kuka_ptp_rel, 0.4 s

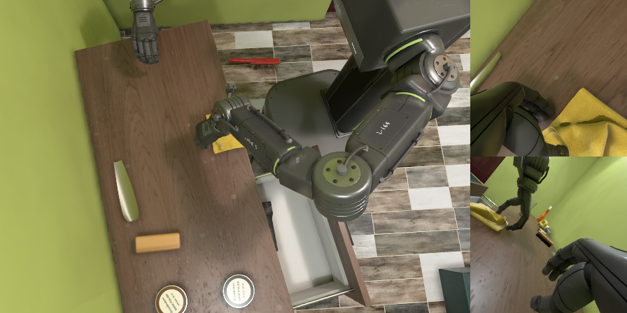R joints 99 32 -136 64 -159 -53 -114, 607 -126 867, 8 48 -88, 15 86 48, 30, tips 13 18 105, 17 61 105, 4 60 105, -11 61 102, -23 63 92. L joints 107 36 -126 109 72 -52 71, 502 125 826, -26 4 -96, -95 14 26, 43, tips 12 -12 104, 18 -67 105, 3 -67 106, -11 -68 102, -23 -69 92. Torso joints 640. Camera 528 391 1719, -7 -21 -98, -96 27 1

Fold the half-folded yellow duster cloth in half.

R: PTP_REL {A1 0.06, A2 0.05, A3 -0.01, A4 0.13, A5 -0.01, A6 0.08, A7 -0.01}
R: GRIP(30.1)
L: PTP_REL {A1 0.66, A2 4.70, A3 -0.74, A4 8.29, A5 -17.00, A6 0.19, A7 9.98}
L: GRIP(48.3)
L: SET_thumb({thumb_x 0.5, thumb_y 2.8, thumb_z 0.0})
L: SET_index({index_x 0.1, index_y -4.1, index_z 0.1})
L: SET_middle({middle_x 0.0, middle_y -3.6, middle_z 0.0})
L: SET_ring({ring_x 0.0, ring_y -2.9, ring_z 0.0})
L: SET_little({little_x -0.2, little_y -2.4, little_z 0.1})
